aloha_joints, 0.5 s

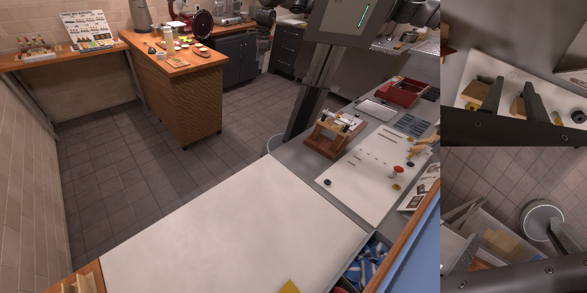R joints 120 51 -125 125 -71 10 -135, 431 -350 1186, 0 0 -100, -91 -42 0, 110. L joints 76 65 -124 73 -44 7 -4, 410 616 915, 0 -1 -100, 96 -28 0, 32. Torso joints 939. Base. Camera 1477 -88 1580, -64 -30 -71, -44 90 0
[1.334, 1.141, -2.170, 1.280, -0.760, 0.119, -0.068, 0.29, 2.101, 0.888, -2.174, 2.179, -1.241, 0.166, -2.353, 1.00, 0.939, 0.000, 0.000, 0.000]

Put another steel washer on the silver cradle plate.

[1.292, 1.121, -2.166, 1.252, -0.724, 0.120, -0.062, 0.29, 2.100, 0.887, -2.175, 2.177, -1.241, 0.167, -2.354, 1.00, 0.939, 0.000, 0.000, 0.000]
